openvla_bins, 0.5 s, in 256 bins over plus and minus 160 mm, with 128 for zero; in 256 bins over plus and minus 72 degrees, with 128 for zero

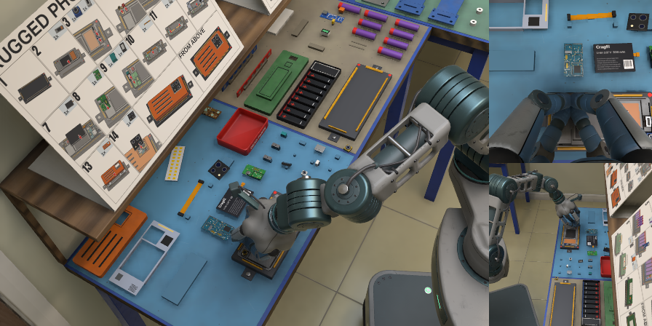R 10 149 1136, -36 32 88, 91 -7 40, 1, tips 0 -9 159, 10 0 159, 0 10 159, -11 0 159. Base. Camera 1061, -8 -58 -81

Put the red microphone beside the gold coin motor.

127 130 128 128 128 128 0 128 128 128 128 128 128 128 128 128 128 128 128 128 128 128
